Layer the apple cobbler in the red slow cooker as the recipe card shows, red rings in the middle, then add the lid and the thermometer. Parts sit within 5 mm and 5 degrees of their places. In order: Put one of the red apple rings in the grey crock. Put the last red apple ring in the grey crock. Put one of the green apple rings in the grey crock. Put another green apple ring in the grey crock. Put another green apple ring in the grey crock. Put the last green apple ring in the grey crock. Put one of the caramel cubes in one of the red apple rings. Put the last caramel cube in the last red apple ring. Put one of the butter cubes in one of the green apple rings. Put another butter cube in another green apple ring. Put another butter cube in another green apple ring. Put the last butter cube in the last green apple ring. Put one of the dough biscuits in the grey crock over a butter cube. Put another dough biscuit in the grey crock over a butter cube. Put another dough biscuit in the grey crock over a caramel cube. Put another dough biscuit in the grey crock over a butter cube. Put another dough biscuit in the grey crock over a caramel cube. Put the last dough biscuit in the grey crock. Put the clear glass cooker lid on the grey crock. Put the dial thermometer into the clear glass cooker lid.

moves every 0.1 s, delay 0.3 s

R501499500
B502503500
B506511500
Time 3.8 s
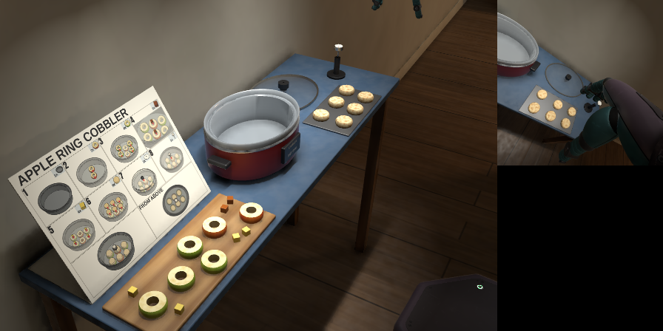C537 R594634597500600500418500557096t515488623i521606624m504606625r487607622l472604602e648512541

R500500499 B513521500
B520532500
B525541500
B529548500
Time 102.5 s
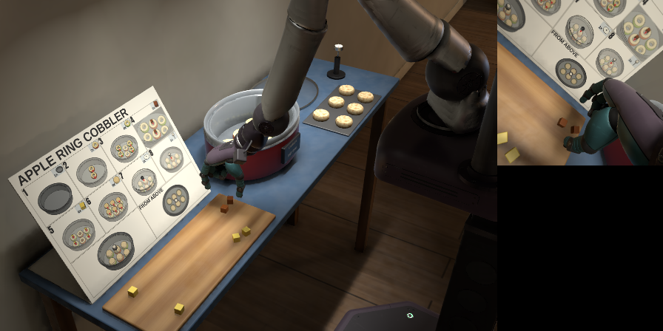C537 R482706501501600500408501539044t515506624i515587625m506544574r490540566l479539559e532571481

hold
hold
hold
R502499501
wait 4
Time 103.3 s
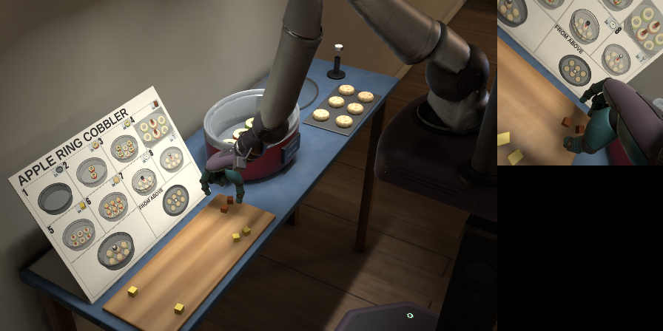C537 R482708501501600500408501539044t515506624i515587625m506544574r490540566l479539559e531572482

R502503501t500511500i500487500
R502506501
R501511501500499501500t500510500i500488500
R500514501t500509500
R501516501t500508500i500495500
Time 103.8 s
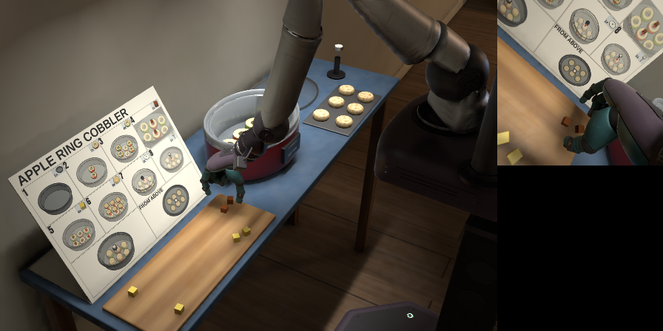C537 R482709501500600500408501539035t515512625i515580625m506544574r490540566l479539559e530573482

R501515501500499500500t500498500i500498500
R502513500t501502499i501492499m500500499r500500499l500500499
R501510500t500503500i500498500m499500500r500500501l500499500
Rt500506499i500497499r499500500
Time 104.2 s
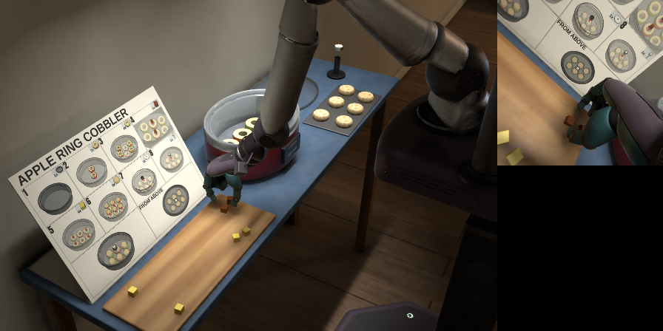C537 R482713501500600500407500538020t515523625i515571625m506544574r490540566l479539559e527577483

R501503500t500509499i500495499m500500498r500500498l500500499
Rt500501500i500499500m501500500r499500500l500500501
Rt500503500i500497500m500500499r500500499l500501500
Rt500497501i500504501m500500502r500500501l500500501
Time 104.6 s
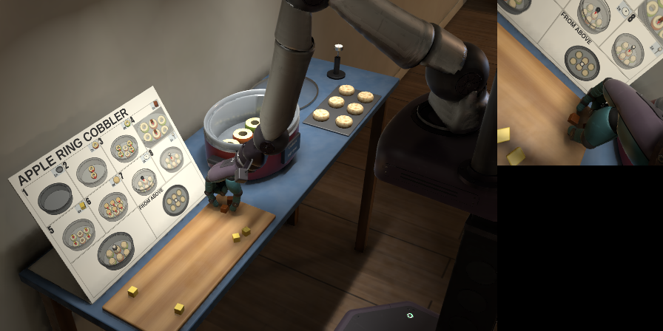C537 R482716501500600500407500537015t515525624i516567625m506544574r490540566l479539559e526579484

Ri499503501
Rt500504501i500498501m500500501r500500501
Rt500505500i500496500
R502500499t500506500i500494500
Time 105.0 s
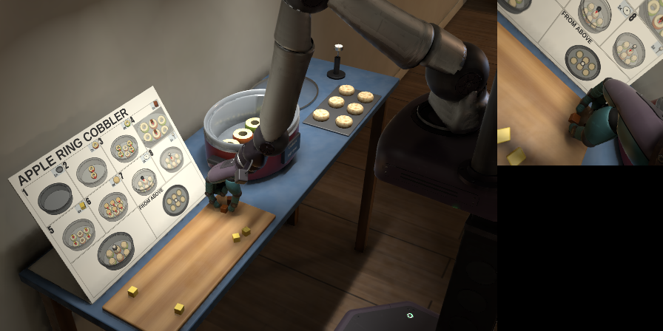C537 R482717501500600500407500537014t515526624i516567625m506543574r490540565l479539559e526579484

Rt500506500i500494500
Rt500505500i500494500
Rt500505500i501493500
Rt500504498i501495498
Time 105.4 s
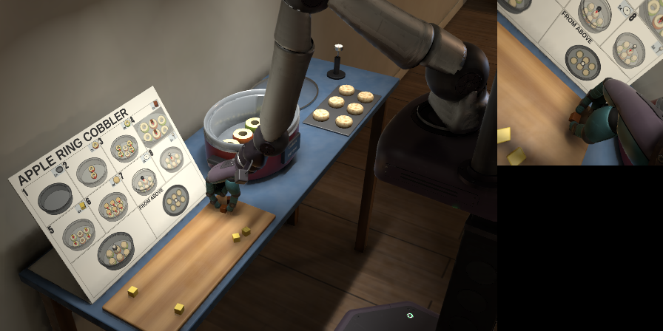C537 R482717501500600500407500537005t515533625i515562626m506543574r490540566l479539560e526579484

Rt501508497i502492497m500500497r500500497l501500498
hold
R501497500t501510498i501491498m500500497r500500497l501500497
R501487500m500500497r500500497l501500497
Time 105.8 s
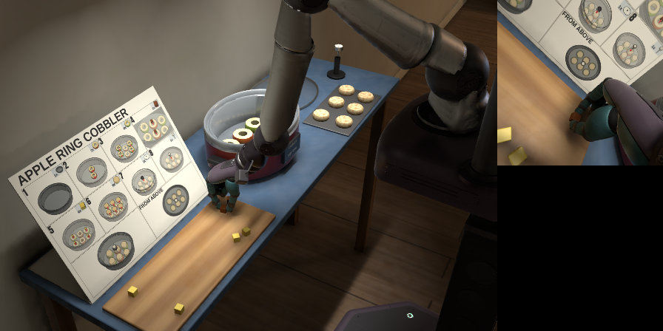C537 R482717501500600500407500537003t515533625i516559626m506544574r490540565l479539559e526579483

R501475500
R501460501m500500497r500500497l500500498
R502450503500501500500
R503442508t501509497m500500497r500501498l500501498
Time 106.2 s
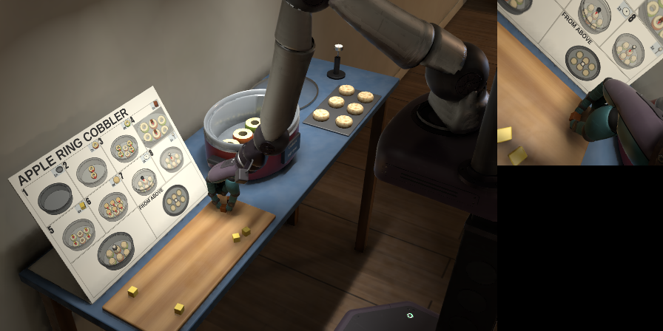C537 R482714501500600500407500537002t515534625i516560626m506544570r490540561l479539555e527577483

R504437513500502500500
R505438521500502500500m500500497r500501498
R506443529500503500500
R507451540500504500500m500501499r500501499l500501499
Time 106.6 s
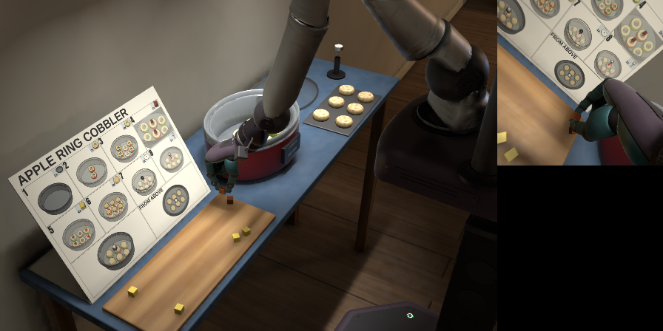C537 R482698502500600500408500538002t515534625i516560626m506544566r490541559l479540553e538564482

R509460549500504500500
R512469555500505500500
R515477560500505500500
R515485562500505500500
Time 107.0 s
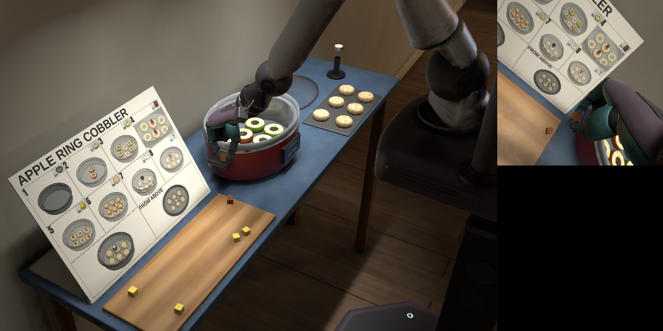C537 R484681513500600500409500541003t515534625i516560626m506545565r490541558l479541552e551553487

R514490563500504500500
R513493564500504500500
R512495565500504500500
R512500566500505500500
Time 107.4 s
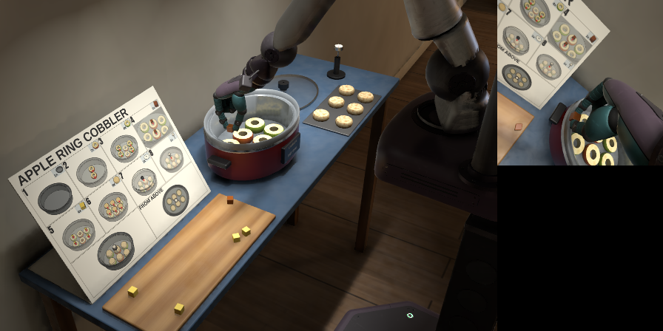C537 R488676532500600500411500546003t515534625i516560626m506545565r490542558l479541552e557550501

R512505566500505500500
R512513564500505501500
R512521558500504501500
R509535543
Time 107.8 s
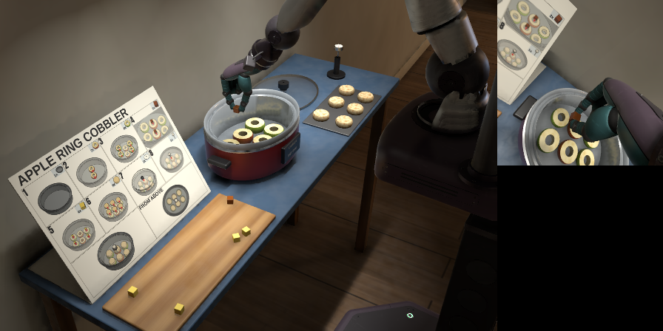C537 R491675552501600500414501550003t515534625i516560626m506545565r490542558l479541552e561551516

R505547526
R502554511
R501553503
R501546500
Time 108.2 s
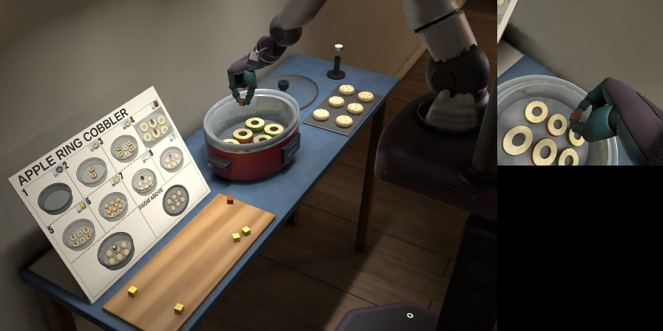C537 R494685567500600499415500553003t515534625i516560626m506545565r490542558l479541552e560559532

R500537499
R500524499
hold
hold
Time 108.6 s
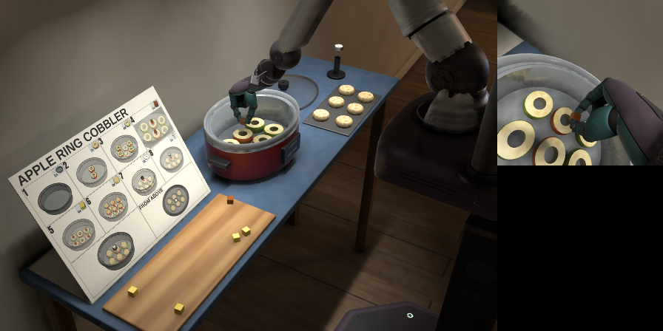C537 R494700568500600499415500553003t515534625i516560626m506545565r490542558l479541552e553569539

hold
hold
R501500500
R501501500
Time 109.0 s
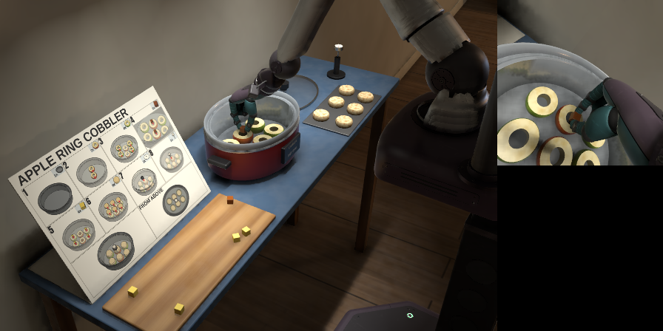C537 R494703568500600500415500553003t515534625i516560626m506545565r490542558l479541552e551571540

R500501501
R500502501
R500502501
R500503500
R500502500
Rt501508498i501490497r499501499
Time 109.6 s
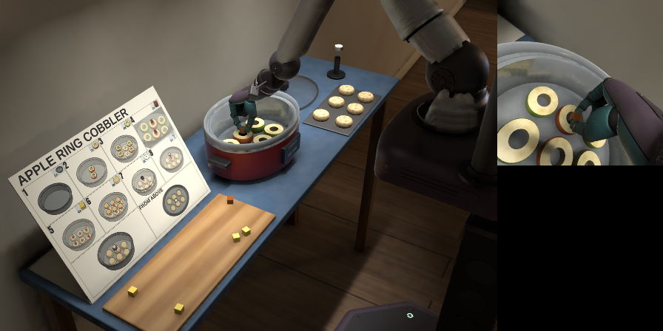C537 R494704568500600500415500553003t515534625i516560626m506545565r490542558l479541552e551572540

hold
R501500500
hold
hold
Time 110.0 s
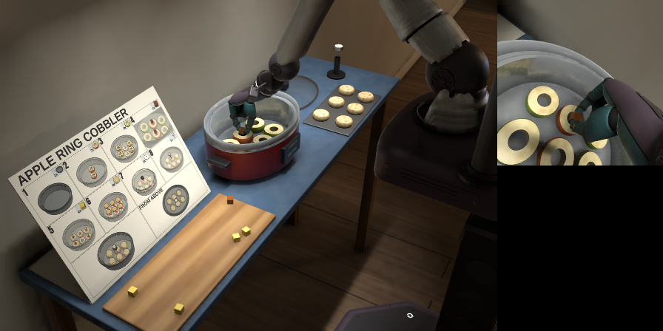C537 R493705568500600500415500553003t515534625i515560626m506545565r490542557l479541552e550572541

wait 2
R501500501
R501501501
R501502501
R501503500
hold
R501502500
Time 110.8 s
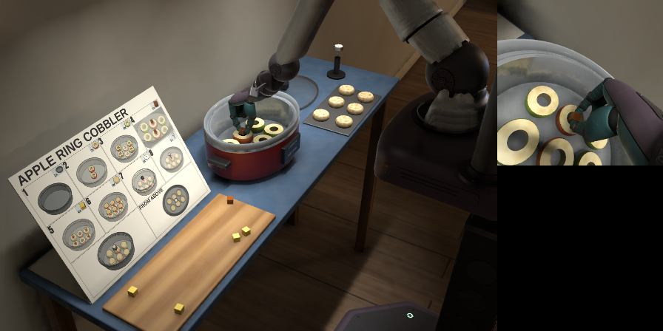C537 R493705568500600500415500553003t515534625i515559626m506545565r490542557l478541552e550573541

hold
R501499500
hold
hold
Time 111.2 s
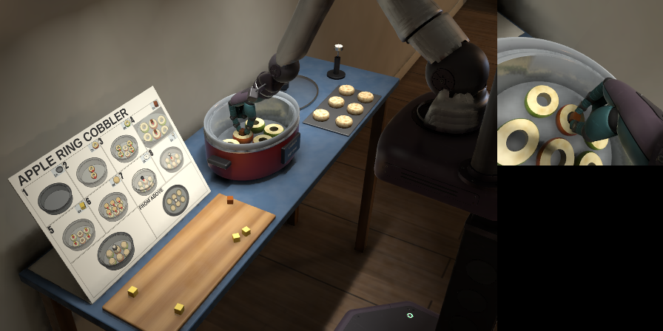C537 R493706569500600500415500553003t515534625i516559626m506545565r490542557l478541552e550573541

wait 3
Rt501507498i501492497
Rt500503499i500497499
Rt500499500i500501500
Rt500497500i500503500
Rt500496500i499505500
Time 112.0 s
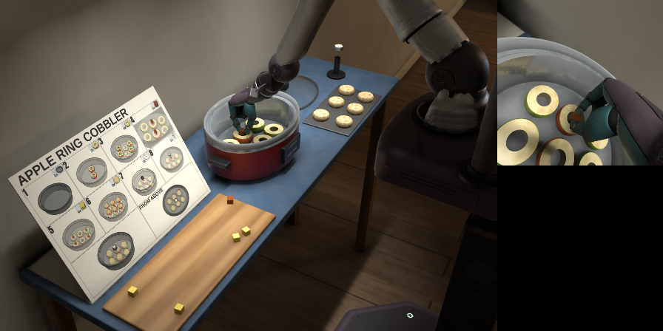C537 R493706569500600500415500553003t515533625i516559626m506545565r490542557l478541552e550573541

Rt500491499i499510499m500500502r500498502l500499502
Rt500495499i499507499r500499504l500499504
Ri500503500m500498505l500499503
Rm500499504r500500502
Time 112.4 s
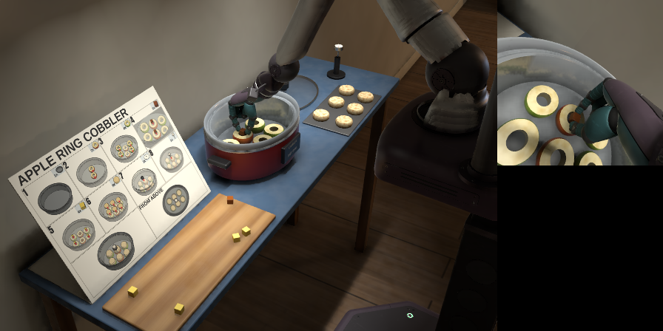C537 R493706569500600500415500553009t515530625i515563626m507545565r490542557l478541552e550573541

Ri500499500r500500502l500500502
Rm500500502
Rm500500502r500500502
Rm500500502r500500502l501500502
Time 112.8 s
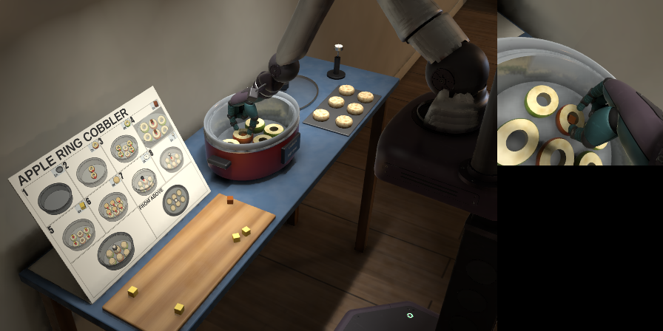C537 R493706569500600500415500553015t515526624i515568626m507543570r490541561l478540556e550573541

Rt500501500m500500502r500500502
Rm500500502r500500502
Rm499500502l500499501
R501491500
R502480500r500499501
R501465499500499500500
R501453498
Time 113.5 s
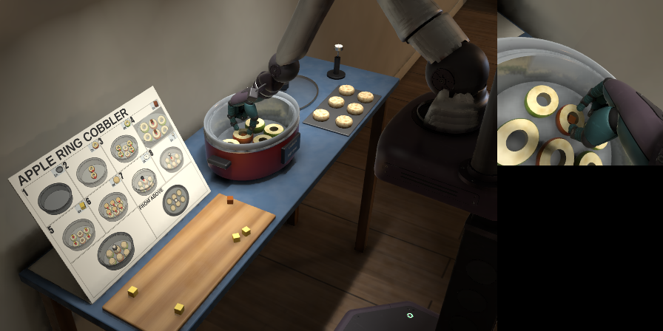C537 R493706569500600500415500553014t515526624i515568625m506543574r490541565l479539559e550573541

R499445493501497499500
R497441488501496499500
R496445477502493499500
R497452466503490498500
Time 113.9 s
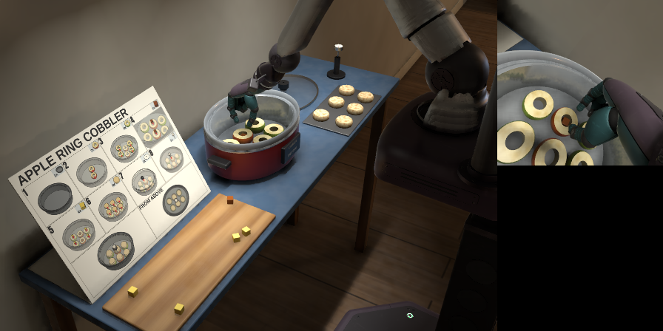C537 R493695568500600500415500553014t515526624i515568625m506543574r490540566l478539559e556564536

R498465454504487498500
R496477444505485497500
R495488439505484498500
R493495436505484498500
